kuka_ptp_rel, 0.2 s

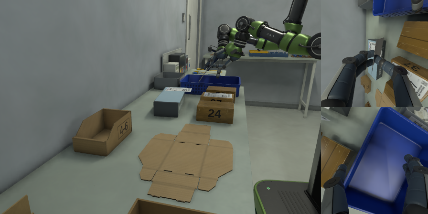R joints 11 2 102 38 -105 58, 523 -232 133, 38 1 -93, 37 -92 14, 126, tips 0 -76 145, 12 74 146, -12 74 146. L joints -39 5 105 -7 -98 27, 531 -58 198, 79 -14 -60, -59 10 -80, 0, tips 0 5 144, 12 -6 147, -12 -7 146. Torso joints 757. Base. Camera 639 1218 374, 12 -94 -30, -99 -13 -1

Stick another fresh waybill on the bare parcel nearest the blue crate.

R: PTP_REL {A1 0.10, A2 0.07, A3 -0.13, A4 -0.01, A5 -0.02, A6 -0.11}
L: PTP_REL {A1 -4.50, A2 -1.77, A3 1.27, A4 -1.29, A5 1.19, A6 3.33}
